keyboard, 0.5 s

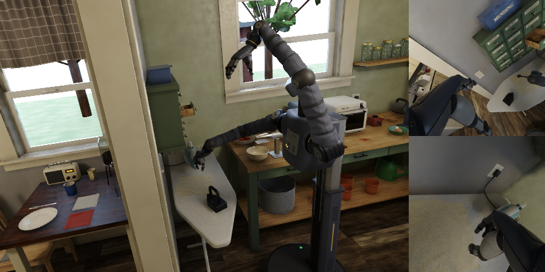R -113 833 1561, 0 100 0, -74 1 67, 15, tips 15 26 125, 15 68 126, 7 44 74, -10 40 66, -21 39 59. L 152 189 1265, 0 100 0, 98 0 19, 96, tips 15 12 123, 21 -106 124, 4 -106 125, -13 -107 122, -28 -104 102. Camera 1794, -4 36 93, 99 10 0

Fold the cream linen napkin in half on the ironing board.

R> a84 f16 w9 z6 thumb 0 -1 0 index 0 1 0
